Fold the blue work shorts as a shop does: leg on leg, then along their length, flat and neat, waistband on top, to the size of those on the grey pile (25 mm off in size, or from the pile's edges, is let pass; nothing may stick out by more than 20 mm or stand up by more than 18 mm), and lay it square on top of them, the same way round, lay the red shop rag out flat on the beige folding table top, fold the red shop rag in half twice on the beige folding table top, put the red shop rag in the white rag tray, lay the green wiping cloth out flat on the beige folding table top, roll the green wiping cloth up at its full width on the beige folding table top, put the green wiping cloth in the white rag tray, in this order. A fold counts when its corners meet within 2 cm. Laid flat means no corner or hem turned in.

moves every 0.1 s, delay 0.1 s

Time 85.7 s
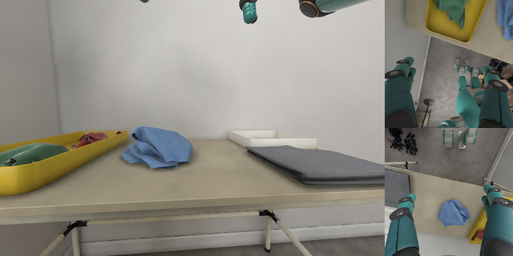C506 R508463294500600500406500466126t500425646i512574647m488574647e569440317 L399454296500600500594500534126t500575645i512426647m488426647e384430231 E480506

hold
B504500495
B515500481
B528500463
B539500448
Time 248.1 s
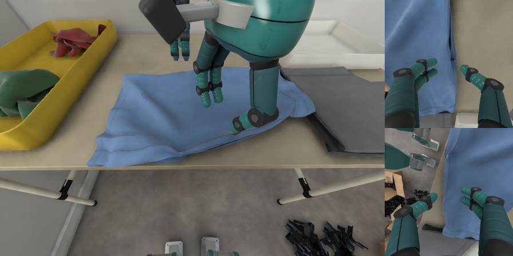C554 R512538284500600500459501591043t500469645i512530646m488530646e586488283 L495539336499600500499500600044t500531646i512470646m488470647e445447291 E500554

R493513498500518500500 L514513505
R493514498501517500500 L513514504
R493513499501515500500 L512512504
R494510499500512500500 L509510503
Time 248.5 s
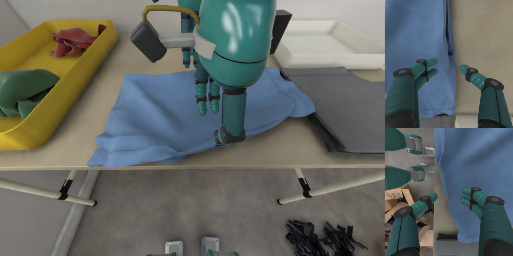C554 R508543283500600500486500599043t500469645i512530646m488530646e583494282 L501545338499600500499500600044t500531646i512470646m488470647e452454291 E500554

R496508499500508500500 L507507503
R499504499500504500500 L504504502
R500501500
hold
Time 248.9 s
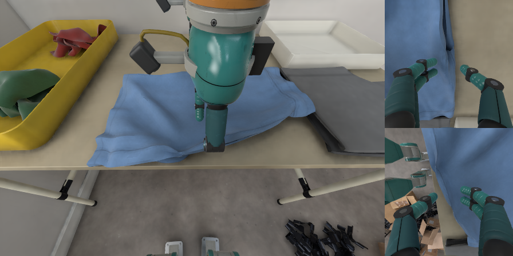C555 R505548286501600500499500600043t500469645i512530646m488530646e579498284 L502549343500600500500500600044t500531646i512470646m488470647e454459295 E500554

hold
R500503499501500500500 L500503500499500500500
R499507499503500500500 L500506501497500500500
R499511498504500500500 L500509501496500500500
R500513498505500500500 L499510501496500499500
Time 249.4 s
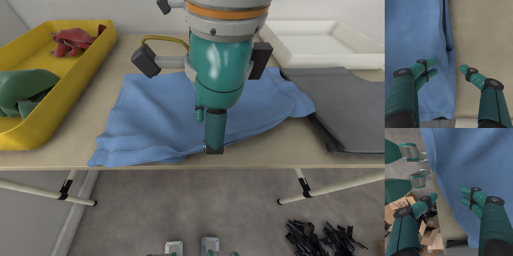C555 R505550286501600502499498600043t500469645i512530646m488530646e579499284 L502551343499600498500502600044t500531646i512470646m488470647e455462295 E500554

R500514498505500500500 L499511500496500499500
R500513497505500500500 L500511500496499500500
R500510498505500501500 L500510500497499500500
R500508498 L500507500497500500500
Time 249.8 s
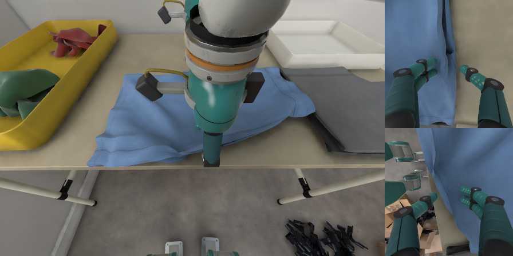C555 R505556285501600509500491600043t500469645i512530646m488530646e579502282 L502555343500600492499508600044t500531646i512470646m488470647e459469294 E500554

R500504499501500500500 L500503500
hold
hold
hold
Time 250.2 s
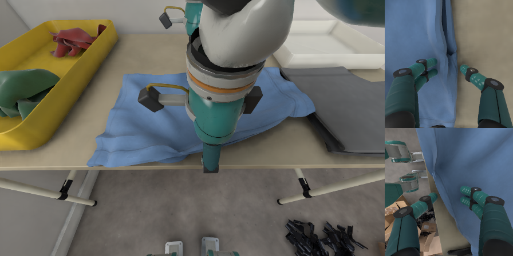C555 R505558285500599512500488599043t500469645i512530646m488530646e580503281 L502557343500599489499511599044t500531646i512470646m488470647e461472293 E500554

hold
R500501500 L500501500
R500502500 L500503500
R500503500
R500503501 L500503500
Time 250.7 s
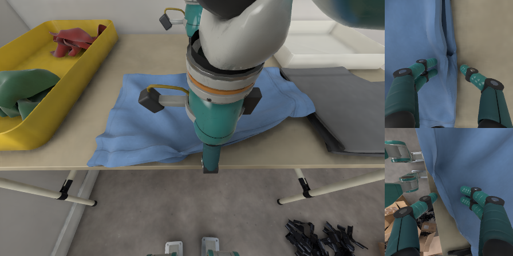C555 R505558285500599512500488599043t500469645i512530646m488530646e580503281 L502558343500599489499511599044t500531646i512470646m488470647e461473292 E500554

R500502501 L500503500
R500502500 L500503499
R500503500 L500503499
hold
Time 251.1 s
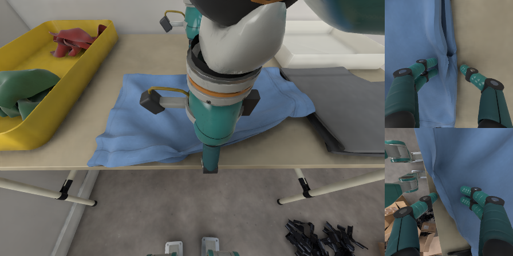C555 R505559285500599512499488599043t500470645i512530646m488530646e580503281 L502559343500599489499511599043t500531645i512470646m488470647e461473292 E500554

Rt500499501
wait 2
Rt500504500i500496500m500496500 Lt500496500i500504500m500505500
R500502501
Ri500496500 Li500504500m500505500
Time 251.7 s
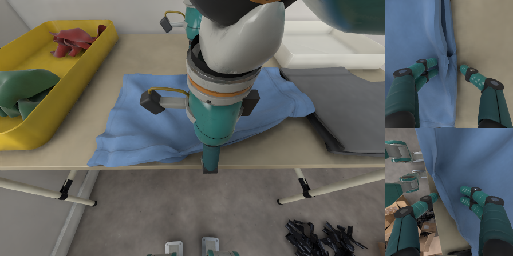C554 R505559285500599511499489599040t500471645i512528646m488529646e580503281 L502559343500599490499510599041t500530645i512471646m488472647e461473292 E500554

R500501501t500504500i500496500m500496500 Lt500496500i500504500m500505500
Rt500504500i500496500m500496500 Lt500496500i500504500m500505500
Ri500496500m500496500 Lt500496500i500504500m500505500
Rt500504500i500496500m500496500 L500501499t500496500i500504500m500505500
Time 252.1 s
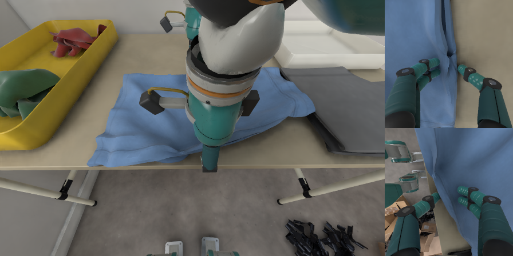C555 R504559285500599512500488599032t500475645i512524646m488525646e580504281 L502559343500599490499510599033t500526645i512475646m488477647e461473292 E500554

Ri500496500m500496500 Lt500496500i500505500m500505499
Rt500503500i500496500m500496500 Lt500496500m500506499
Rt500504500i500496500m500496500 L500502500t500496501i500505500m500506500
Ri500496500m500496500 Lt500496500i500505500
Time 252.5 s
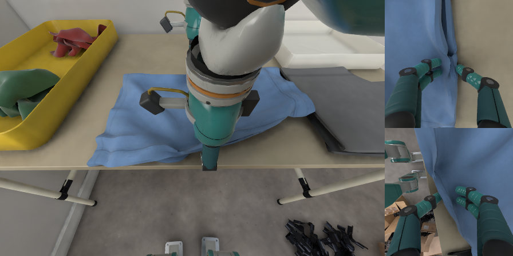C555 R504559285500599512500488599025t500479645i512520646m488521646e580504281 L502559343500599489499511599025t500522645i512479647m488481647e461474292 E500554

R500502500t500503500i500495500m500496500 Lt500496500i500505500m500505500
Rt500503501i500495500m500496500 L500503499t500495500i500506500m500507499
R500502500t500503501i500495500m500495500 Lt500495500i500506500m500507499
R500503500500500500500t500504501i500494500m500495500 Lt500495500i500506499m500504499
